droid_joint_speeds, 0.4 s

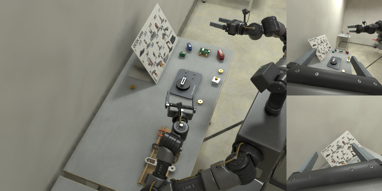R joints 0 78 42 142 -64 -34 -33, 486 -472 401, 99 -4 -12, -8 -91 -40, 110. L joints 60 41 -45 142 -38 -26 -92, 444 28 345, 42 -91 -7, -90 -40 -15, 110. Torso joints 688. Base. Camera 33 987 1657, 34 -52 -78, -86 -51 -3

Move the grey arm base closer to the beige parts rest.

[0.45, -0.11, -0.60, -0.06, -0.01, 0.07, 0.01, 0.00, -0.01, 0.00, 0.00, 0.00, 0.00, 0.00, -0.01, 0.00, 0.002, 0.000, 0.000, 0.000]
